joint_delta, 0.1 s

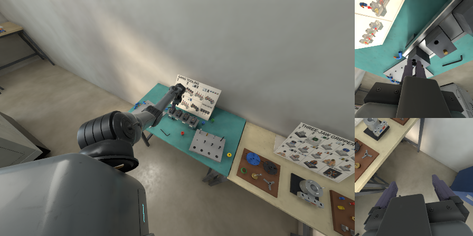R joints -3 11 -4 112 1 -72 8, 531 -294 1105, 61 -11 -79, -4 -99 11, 94. L joints 16 36 39 45 -18 -88 -47, 305 743 988, -27 8 -96, -26 -96 -1, 12. Torso joints 678. Base. Head 76 56. Camera 177 69 1800, 14 55 -83, 97 -24 0

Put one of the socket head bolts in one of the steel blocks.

R500500501500500500500500 L504502498490501504499488
